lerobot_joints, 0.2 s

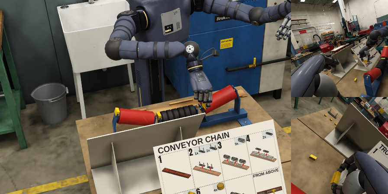R joints 95 46 -92 91 59 -75 67, 650 -263 175, 0 0 -100, 95 -31 0, 16, tips 15 25 124, 15 67 125, 7 45 62, -10 42 56, -22 42 51. L joints 75 29 -30 55 107 -84 -32, 655 161 336, -9 -62 -78, -50 71 -50, 96, tips 15 12 123, 21 -106 124, 4 -106 125, -13 -107 122, -28 -104 102. Torso joints 705. Camera 1650 -1204 1079, -71 47 -53, 58 81 -7
{"right_j1.pos": 94.6, "right_j2.pos": 46.3, "right_j3.pos": -92.4, "right_j4.pos": 91.2, "right_j5.pos": 59.4, "right_j6.pos": -74.6, "right_j7.pos": 67.0, "right_grip.pos": 17, "right_thumb_x.pos": 14.9, "right_thumb_y.pos": 25.0, "right_thumb_z.pos": 124.0, "right_index_x.pos": 14.9, "right_index_y.pos": 66.6, "right_index_z.pos": 124.9, "right_middle_x.pos": 6.8, "right_middle_y.pos": 45.2, "right_middle_z.pos": 62.4, "right_ring_x.pos": -9.8, "right_ring_y.pos": 42.2, "right_ring_z.pos": 56.1, "right_little_x.pos": -21.8, "right_little_y.pos": 41.6, "right_little_z.pos": 50.6, "left_j1.pos": 75.1, "left_j2.pos": 28.6, "left_j3.pos": -30.0, "left_j4.pos": 55.0, "left_j5.pos": 107.1, "left_j6.pos": -83.7, "left_j7.pos": -31.7, "left_grip.pos": 100, "left_thumb_x.pos": 15.0, "left_thumb_y.pos": 12.0, "left_thumb_z.pos": 123.1, "left_index_x.pos": 21.1, "left_index_y.pos": -105.7, "left_index_z.pos": 124.2, "left_middle_x.pos": 4.0, "left_middle_y.pos": -106.2, "left_middle_z.pos": 125.3, "left_ring_x.pos": -12.5, "left_ring_y.pos": -106.9, "left_ring_z.pos": 121.5, "left_little_x.pos": -28.1, "left_little_y.pos": -104.4, "left_little_z.pos": 102.2, "t1.pos": 705.1}

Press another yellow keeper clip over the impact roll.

{"right_j1.pos": 94.9, "right_j2.pos": 49.5, "right_j3.pos": -92.9, "right_j4.pos": 100.4, "right_j5.pos": 57.8, "right_j6.pos": -78.3, "right_j7.pos": 73.8, "right_grip.pos": 1, "right_thumb_x.pos": 16.1, "right_thumb_y.pos": 41.0, "right_thumb_z.pos": 120.1, "right_index_x.pos": 17.2, "right_index_y.pos": 51.3, "right_index_z.pos": 120.7, "right_middle_x.pos": 6.8, "right_middle_y.pos": 44.4, "right_middle_z.pos": 63.0, "right_ring_x.pos": -9.9, "right_ring_y.pos": 42.4, "right_ring_z.pos": 56.0, "right_little_x.pos": -21.5, "right_little_y.pos": 41.6, "right_little_z.pos": 50.5, "left_j1.pos": 74.6, "left_j2.pos": 28.7, "left_j3.pos": -30.0, "left_j4.pos": 55.3, "left_j5.pos": 107.1, "left_j6.pos": -83.5, "left_j7.pos": -31.9, "left_grip.pos": 100, "left_thumb_x.pos": 15.0, "left_thumb_y.pos": 12.0, "left_thumb_z.pos": 123.1, "left_index_x.pos": 21.1, "left_index_y.pos": -105.7, "left_index_z.pos": 124.2, "left_middle_x.pos": 4.0, "left_middle_y.pos": -106.2, "left_middle_z.pos": 125.3, "left_ring_x.pos": -12.6, "left_ring_y.pos": -106.9, "left_ring_z.pos": 121.5, "left_little_x.pos": -28.1, "left_little_y.pos": -104.4, "left_little_z.pos": 102.2, "t1.pos": 708.6}
